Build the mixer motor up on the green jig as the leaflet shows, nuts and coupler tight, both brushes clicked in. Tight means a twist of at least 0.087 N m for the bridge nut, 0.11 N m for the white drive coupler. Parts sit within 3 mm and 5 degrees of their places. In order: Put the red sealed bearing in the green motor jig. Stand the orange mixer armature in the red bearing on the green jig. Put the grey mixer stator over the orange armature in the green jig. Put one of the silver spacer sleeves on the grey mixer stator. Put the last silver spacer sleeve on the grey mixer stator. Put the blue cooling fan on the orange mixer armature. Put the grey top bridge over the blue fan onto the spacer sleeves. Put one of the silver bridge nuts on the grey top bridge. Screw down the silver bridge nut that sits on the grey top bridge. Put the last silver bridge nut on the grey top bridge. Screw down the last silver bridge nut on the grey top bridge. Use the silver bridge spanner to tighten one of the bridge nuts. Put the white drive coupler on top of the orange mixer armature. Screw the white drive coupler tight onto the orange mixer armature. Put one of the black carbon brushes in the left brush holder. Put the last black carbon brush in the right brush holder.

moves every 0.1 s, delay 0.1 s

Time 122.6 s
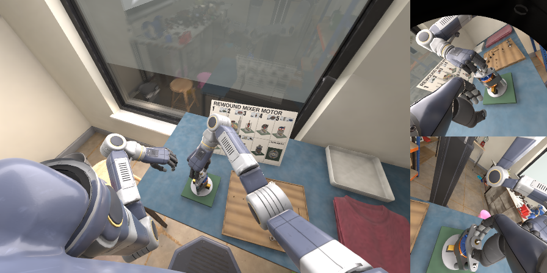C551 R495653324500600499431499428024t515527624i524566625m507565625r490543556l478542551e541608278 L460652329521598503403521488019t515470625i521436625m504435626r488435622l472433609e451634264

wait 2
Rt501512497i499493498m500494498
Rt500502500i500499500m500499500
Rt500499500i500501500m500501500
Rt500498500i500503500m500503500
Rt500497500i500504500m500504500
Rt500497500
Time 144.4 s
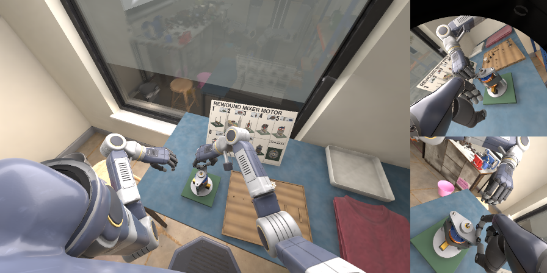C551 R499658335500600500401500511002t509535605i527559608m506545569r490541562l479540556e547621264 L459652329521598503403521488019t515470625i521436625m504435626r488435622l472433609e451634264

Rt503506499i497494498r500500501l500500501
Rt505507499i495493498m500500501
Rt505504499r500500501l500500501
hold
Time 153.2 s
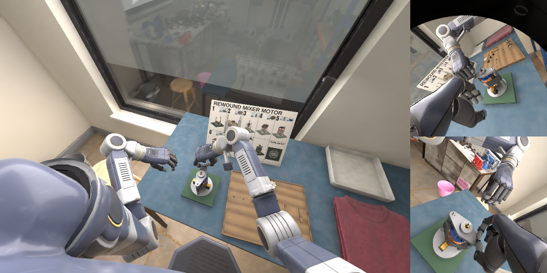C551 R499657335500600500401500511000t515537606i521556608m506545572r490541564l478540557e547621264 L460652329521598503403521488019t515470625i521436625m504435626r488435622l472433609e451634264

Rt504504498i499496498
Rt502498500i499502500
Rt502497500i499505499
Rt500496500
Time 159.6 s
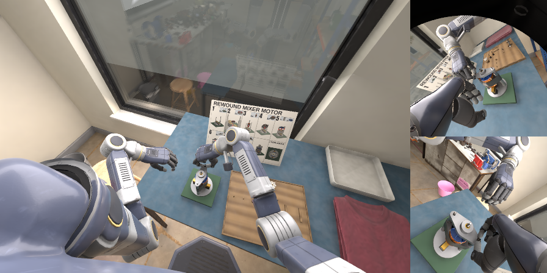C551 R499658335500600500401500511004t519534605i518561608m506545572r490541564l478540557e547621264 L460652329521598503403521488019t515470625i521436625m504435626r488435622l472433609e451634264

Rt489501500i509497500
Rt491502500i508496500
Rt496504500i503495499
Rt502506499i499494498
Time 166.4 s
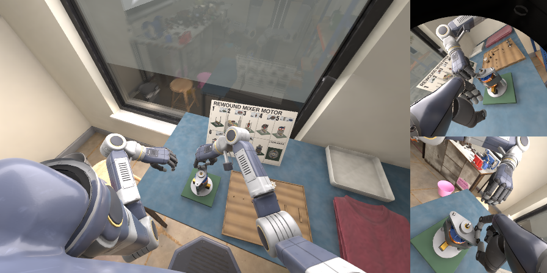C551 R499657335500600500401500511000t510538606i525554608m506545572r490541564l478540557e547621264 L459652329521598503403521488019t515470625i521436625m504435626r488435622l472433609e451634264

Rt506503497i496497497
Rt506504497i496496497
Rt505504497
Rt505504498
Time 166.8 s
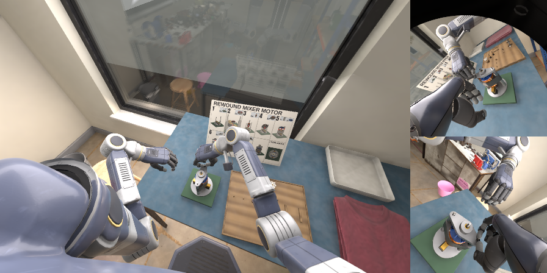C551 R499657335500600500401500511000t515537605i520557609m506545572r490541564l478540557e547621264 L460652329521598503403521488019t515470625i521436625m504435626r488435622l472433609e451634264

Rt503499500i500500499
Rt503498499i500502499
Rt501497499i499505499
Rt499497500i500504500
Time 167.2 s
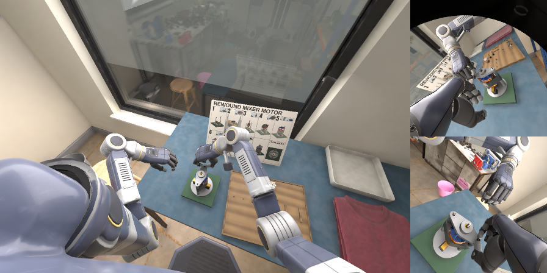C551 R499658335500600500401500511001t519535605i519558608m506545572r490541564l478540557e547621264 L460652329521598503403521488019t515470625i521436625m504435626r488435622l472433609e451634264

Rt495499500i504502500
Rt491501500i508498500
Rt489502500i509496500
Rt492503500i505495500
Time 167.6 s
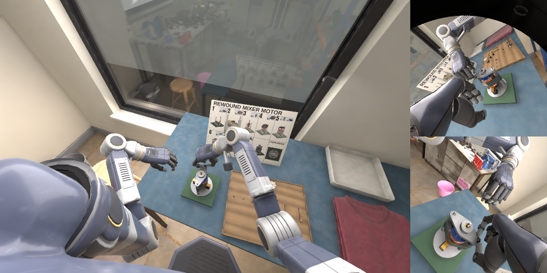C551 R499658335500600500401500511003t512534605i524560608m506545572r490541564l478540557e547621264 L459652329521598503403521488019t515470625i521436625m504435626r488435622l472433609e451634264

Rt498504500i501495499
Rt503506499i497494498
Rt506507499i496493498
Rt505504500
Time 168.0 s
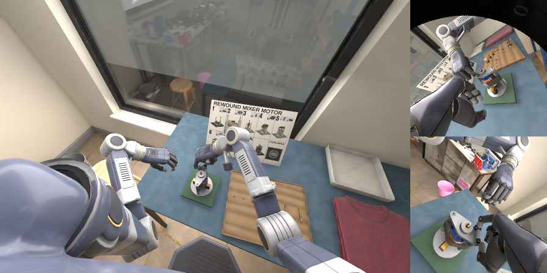C551 R499658335500600500401500511000t509539605i526554607m506545572r490541564l478540557e547621264 L459652329521598503403521488019t515470625i521436625m504435626r488435622l472433609e451634264

R501500499i497496499
Rt505503499
Rt506503498i496497498
Rt507503497i496497497
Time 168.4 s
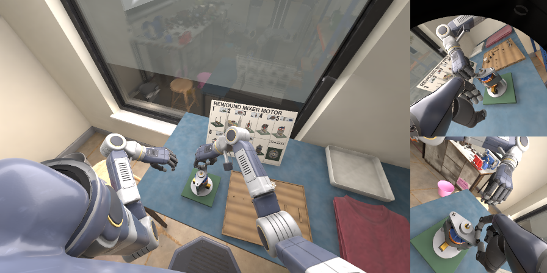C551 R499657335500600500401500511000t510538606i525554609m506545572r490541564l478540557e547621264 L460652330521598503403521488019t515470625i521436625m504435626r488435622l472433609e451634264

Rt507503497i496497497
Rt506504497i497496497
hold
Rt504504498
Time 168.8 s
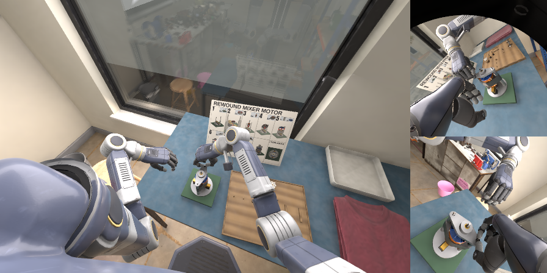C551 R499657335500600500401500511000t516537605i520557608m506545572r490541564l478540557e547621264 L460652330521598503403521488019t515470625i521436625m504435626r488435622l472433609e451634264

Rt502499500i499501500
Rt502497499i498504499
Ri499505500
Rt497497500i502503500
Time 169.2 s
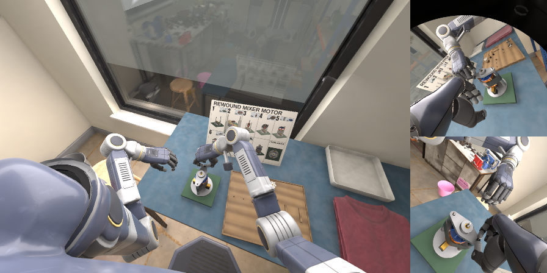C551 R499658335500600500401500511002t518535605i518559608m506545572r490541564l478540557e547621264 L460652329521598503403521488019t515470625i521436625m504435626r488435622l472433609e451634264

Rt493500500i507500500
Rt489501501i509497500
Rt490503500i507496500
Rt496504500i503495500
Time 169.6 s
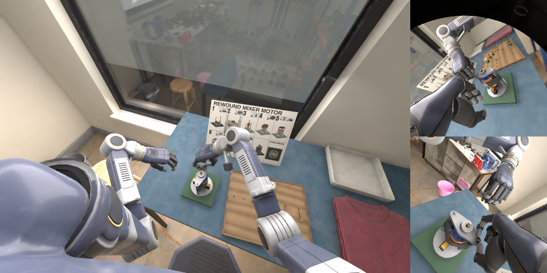C551 R499658335500600500401500511003t510534605i526559608m506545572r490541564l478540557e547621264 L459652329521598503403521488019t515470625i521436625m504435626r488435622l472433609e451634264

Rt502506499i499494498
Rt505507499i496493498
Rt506505499
hold
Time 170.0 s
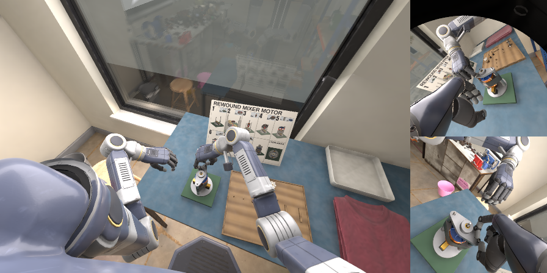C551 R499658335500600500401500511000t509539605i526554607m506545572r490541564l478540557e547621264 L459652329521598503403521488019t515470625i521436625m504435626r488435622l472433609e451634264

Rt505502499i497496498
Rt505502498i496496497
Rt506503497i496497497
Rt506503497i496496497
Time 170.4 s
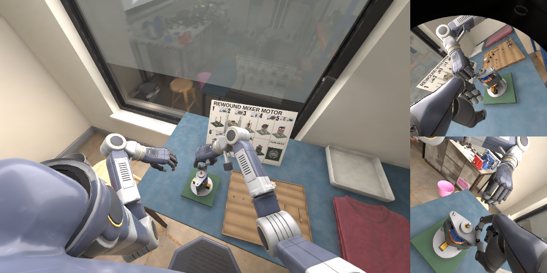C551 R499657335500600500401500511000t512537606i524555609m506545572r490541564l478540557e547621264 L460652329521598503403521488019t515470625i521436625m504435626r488435622l472433609e451634264

Rt506504497i497496497
Rt505504498i497496498
Rt504504498
Rt502499500i498500499
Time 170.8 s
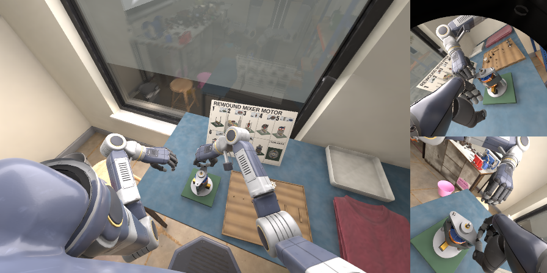C551 R499657335500600500401500511000t517537605i519557609m506545572r490541564l478540557e547621264 L460652329521598503403521488019t515470625i521436625m504435626r488435622l472433609e451634264

Rt502498500i499503500
Rt501497500i499504500
Rt499497500i501504500
Rt494499500i505501500
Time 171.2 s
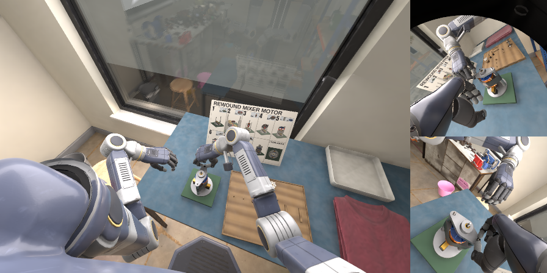C551 R499658335500600500401500511003t519534605i518560608m506545572r490541564l478540557e547621264 L460652329521598503403521488019t515470625i521436625m504435626r488435622l472433609e451634264

Rt490501500i509498499
Rt489502500i508496500
Rt494503500i505495499
Rt500505499i500494499
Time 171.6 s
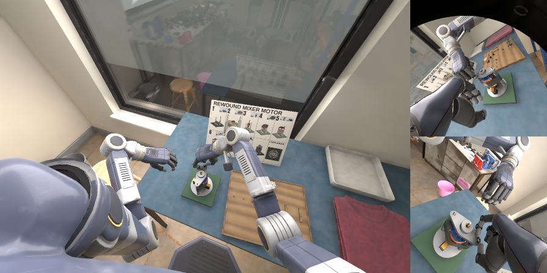C551 R499658335500600500401500511001t508535605i527558608m506545572r490541564l478540557e547621264 L459652329521598503403521488019t515470625i521436625m504435626r488435622l472433609e451634264

Rt505507499i497493498
Rt506507499i496493498
Rt505503500i497496499
hold
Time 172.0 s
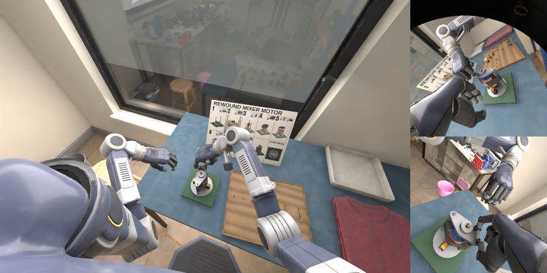C551 R499657335500600500401500511000t510539605i526554608m506545572r490541564l478540557e547621264 L459652329521598503403521488019t515470625i521436625m504435626r488435622l472433609e451634264

Rt505502498i496497497
Rt506502498i496497497
Ri495497497
Rt506503497
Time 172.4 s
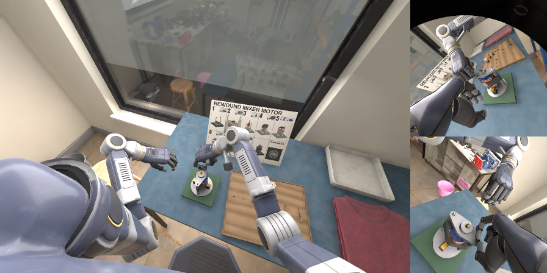C551 R499657335500600500401500511000t513537606i523556608m506545572r490541564l478540557e547621264 L460652329521598503403521488019t515470625i521436625m504435626r488435622l472433609e451634264

Ri497496497
Rt505504498
hold
Rt502499500i499501500
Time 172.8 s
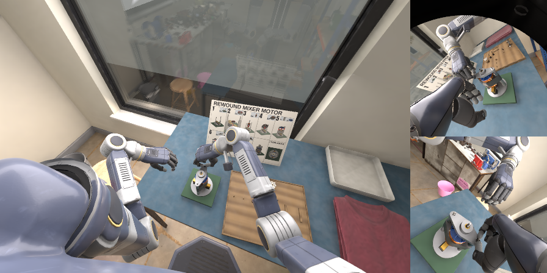C551 R499657335500600500401500511000t517536605i519557608m506545572r490541564l478540557e547621264 L460652329521598503403521488019t515470625i521436625m504435626r488435622l472433609e451634264

Rt502497500i499504500
Rt500497500
Rt496498500i503503500
Rt491500500i507500500
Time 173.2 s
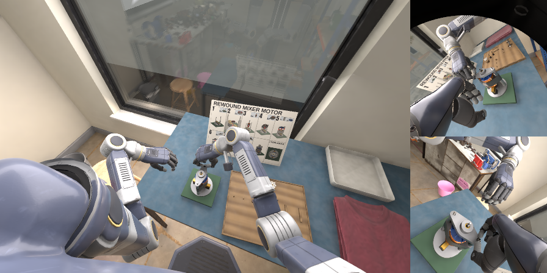C551 R499658335500600500401500511004t519534605i518560608m506545572r490541564l478540557e547621264 L460652329521598503403521488019t515470625i521436625m504435626r488435622l472433609e451634264

Rt489502500i509497500
Rt492503500i507496500
Rt497504500i502495499
Rt503506499i498493498
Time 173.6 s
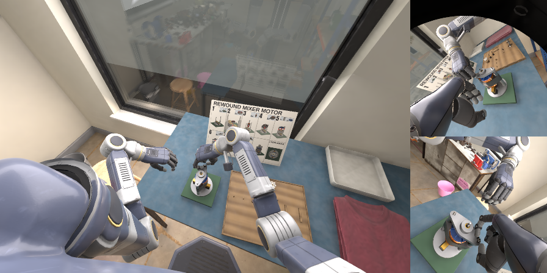C551 R499658335500600500401500511000t507536605i528558608m506545572r490541564l478540557e547621264 L459652329521598503403521488019t515470625i521436625m504435626r488435622l472433609e451634264

Rt505507499i495493498
Rt505504499
Rt505503499
Rt505503498
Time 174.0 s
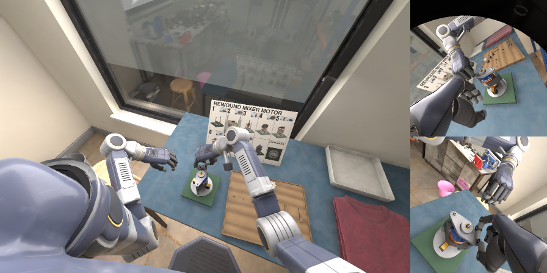C551 R499657335500600500401500511000t510539606i525555608m506545572r490541564l478540557e547621264 L459652330521598503403521488019t515470625i521436625m504435626r488435622l472433609e451634264

Rt505503498i497496497
Rt506503497
Rt506503497i496496497
Rt506503497
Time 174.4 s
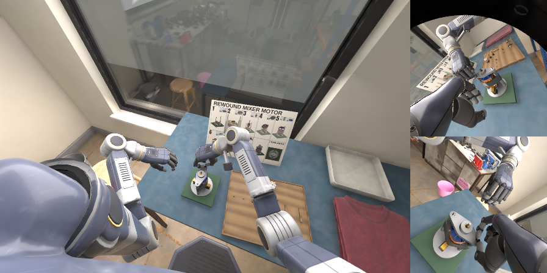C551 R499657335500600500401500511000t513537606i523556609m506545572r490541564l478540557e547621264 L460652329521598503403521488019t515470625i521436625m504435626r488435622l472433609e451634264

Rt505504498i497496497
hold
Rt502499500i499501499
Rt501498500i499503500
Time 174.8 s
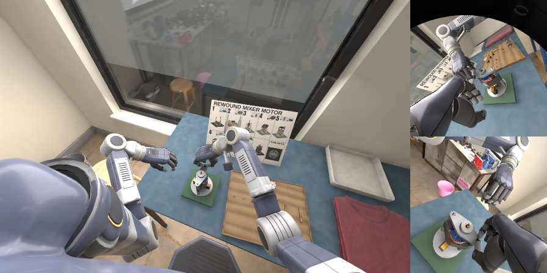C551 R499657335500600500401500511000t518536605i518557608m506545572r490541564l478540557e547621264 L460652329521598503403521488019t515470625i521436625m504435626r488435622l472433609e451634264

Rt501497500i499504500
Rt498497500i502503500
Rt494499500i506501500
Rt490501500i509498500
